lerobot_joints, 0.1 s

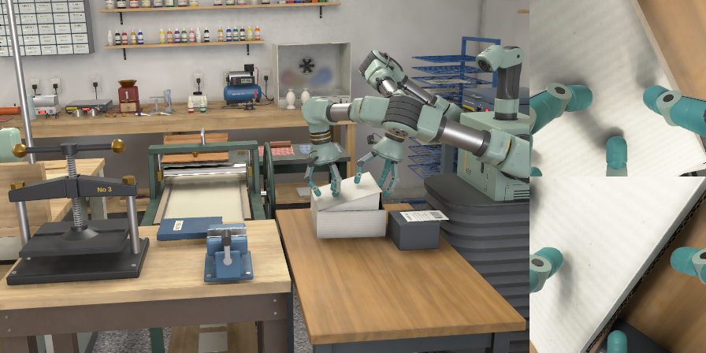R joints 128 15 -107 127 -108 85 87, 399 -30 121, 35 -3 -94, -93 7 -35, 91, tips 0 -54 147, 46 26 147, -46 26 146. L joints 114 -3 -115 57 -84 107 14, 539 -33 111, -14 1 -99, 99 -8 -14, 46, tips 0 31 147, 26 -15 147, -27 -17 146. Torso joints 261. Base. Camera 834 1603 622, -6 -96 -27, -100 7 -3
{"right_j1.pos": 128.0, "right_j2.pos": 14.9, "right_j3.pos": -106.8, "right_j4.pos": 126.7, "right_j5.pos": -107.7, "right_j6.pos": 85.4, "right_j7.pos": 87.0, "right_grip.pos": 64, "right_thumb_x.pos": 0.0, "right_thumb_y.pos": -54.0, "right_thumb_z.pos": 146.8, "right_index_x.pos": 46.2, "right_index_y.pos": 26.0, "right_index_z.pos": 146.9, "right_middle_x.pos": -46.3, "right_middle_y.pos": 26.2, "right_middle_z.pos": 146.4, "left_j1.pos": 113.6, "left_j2.pos": -3.0, "left_j3.pos": -114.8, "left_j4.pos": 57.1, "left_j5.pos": -84.4, "left_j6.pos": 107.1, "left_j7.pos": 13.7, "left_grip.pos": 32, "left_thumb_x.pos": 0.0, "left_thumb_y.pos": 30.7, "left_thumb_z.pos": 146.6, "left_index_x.pos": 26.4, "left_index_y.pos": -15.3, "left_index_z.pos": 146.7, "left_middle_x.pos": -26.9, "left_middle_y.pos": -16.6, "left_middle_z.pos": 146.3, "t1.pos": 261.1, "forward.pos": 0.0, "left.pos": 0.0, "turn_left.pos": 0.0}

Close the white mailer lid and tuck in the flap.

{"right_j1.pos": 127.7, "right_j2.pos": 15.9, "right_j3.pos": -105.0, "right_j4.pos": 124.3, "right_j5.pos": -102.1, "right_j6.pos": 86.2, "right_j7.pos": 82.3, "right_grip.pos": 65, "right_thumb_x.pos": 0.0, "right_thumb_y.pos": -54.2, "right_thumb_z.pos": 146.7, "right_index_x.pos": 46.1, "right_index_y.pos": 26.1, "right_index_z.pos": 147.1, "right_middle_x.pos": -46.3, "right_middle_y.pos": 26.6, "right_middle_z.pos": 146.8, "left_j1.pos": 113.5, "left_j2.pos": -3.0, "left_j3.pos": -114.7, "left_j4.pos": 57.3, "left_j5.pos": -84.5, "left_j6.pos": 106.8, "left_j7.pos": 14.0, "left_grip.pos": 33, "left_thumb_x.pos": 0.0, "left_thumb_y.pos": 31.3, "left_thumb_z.pos": 146.4, "left_index_x.pos": 26.4, "left_index_y.pos": -16.1, "left_index_z.pos": 147.1, "left_middle_x.pos": -27.7, "left_middle_y.pos": -18.7, "left_middle_z.pos": 146.7, "t1.pos": 261.0, "forward.pos": 0.2, "left.pos": 0.0, "turn_left.pos": 0.0}
